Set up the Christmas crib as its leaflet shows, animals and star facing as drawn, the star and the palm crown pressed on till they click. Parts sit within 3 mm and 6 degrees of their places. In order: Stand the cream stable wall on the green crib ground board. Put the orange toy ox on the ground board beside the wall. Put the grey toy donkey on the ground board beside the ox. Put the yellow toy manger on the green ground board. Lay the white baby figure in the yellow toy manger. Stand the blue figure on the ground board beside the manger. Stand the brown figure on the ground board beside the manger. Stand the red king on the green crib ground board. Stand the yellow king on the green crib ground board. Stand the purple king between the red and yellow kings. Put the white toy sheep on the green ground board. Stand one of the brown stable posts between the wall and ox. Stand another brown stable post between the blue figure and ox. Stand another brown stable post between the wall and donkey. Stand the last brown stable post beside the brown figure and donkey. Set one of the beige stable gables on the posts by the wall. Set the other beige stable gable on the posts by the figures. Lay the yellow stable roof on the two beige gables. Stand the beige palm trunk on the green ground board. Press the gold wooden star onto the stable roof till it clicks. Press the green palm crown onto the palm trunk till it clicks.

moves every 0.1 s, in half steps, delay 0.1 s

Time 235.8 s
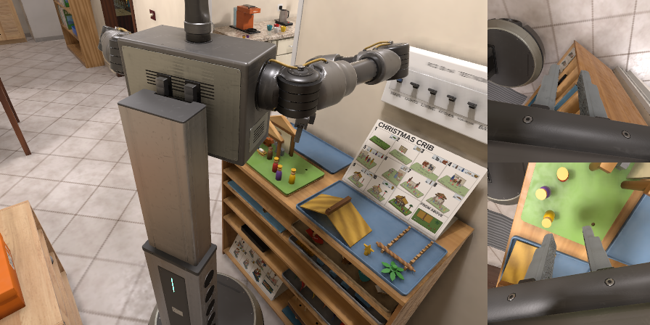C536 R562663510493600507522495597035e612570477 L429684571501600500547499588024e375587562

R561548392497452494500
R561550389497452494500
R564546386499452496500
R565544385499452496500
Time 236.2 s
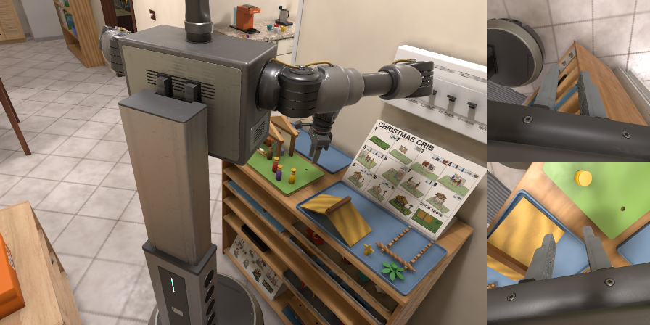C536 R575672489496600504489496599035e622576459 L429684571500600500547500588024e375587562

R565544388497452494500
R560546393497454494500
R554546402499456496500
R544540418499462496500
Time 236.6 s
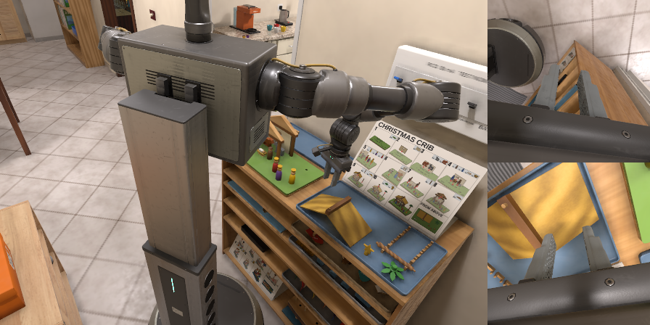C536 R588682467498600501457498590035e629582433 L429684570500600500547499588024e375587562

R533530435499470496500
R521520456499480499500
R514514472499488499500
R510508487
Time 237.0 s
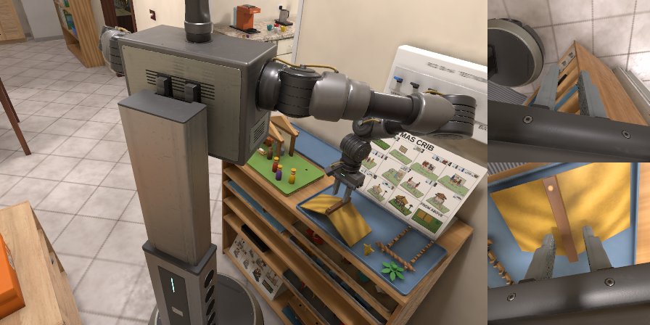C536 R595687455499600500441500581035e629584417 L429684570500600500547499588024e375587562

hold
hold
hold
R499510501
R499522501
